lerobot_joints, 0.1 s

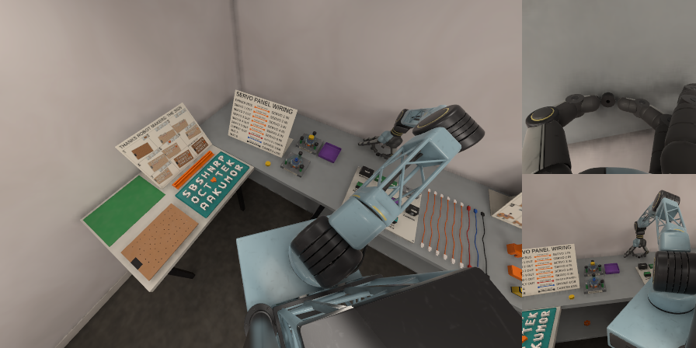R joints 68 69 24 60 -27 56 -67, 545 -728 14, 1 -1 -100, 91 41 0, 27, tips 0 -27 158, 30 122 159, 0 24 160, -30 123 159. Torso joints 502. Base. Camera 9 186 872, 54 -13 -83, -24 -97 0
{"j1.pos": 67.6, "j2.pos": 68.8, "j3.pos": 23.8, "j4.pos": 59.9, "j5.pos": -27.1, "j6.pos": 55.6, "j7.pos": -67.0, "grip.pos": 18, "thumb_x.pos": 0.0, "thumb_y.pos": -26.6, "thumb_z.pos": 157.9, "index_x.pos": 30.3, "index_y.pos": 122.4, "index_z.pos": 159.1, "middle_x.pos": 0.0, "middle_y.pos": 23.8, "middle_z.pos": 160.0, "ring_x.pos": -30.3, "ring_y.pos": 122.7, "ring_z.pos": 158.8, "t1.pos": 502.3, "forward.pos": 0.0, "left.pos": 0.0, "turn_left.pos": 0.0}

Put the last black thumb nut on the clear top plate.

{"j1.pos": 67.6, "j2.pos": 68.8, "j3.pos": 23.8, "j4.pos": 60.0, "j5.pos": -27.1, "j6.pos": 55.5, "j7.pos": -67.0, "grip.pos": 12, "thumb_x.pos": 0.0, "thumb_y.pos": -21.7, "thumb_z.pos": 157.9, "index_x.pos": 30.3, "index_y.pos": 124.4, "index_z.pos": 157.0, "middle_x.pos": 0.0, "middle_y.pos": 18.9, "middle_z.pos": 160.0, "ring_x.pos": -30.3, "ring_y.pos": 124.9, "ring_z.pos": 156.5, "t1.pos": 502.3, "forward.pos": 0.1, "left.pos": 0.0, "turn_left.pos": 0.0}
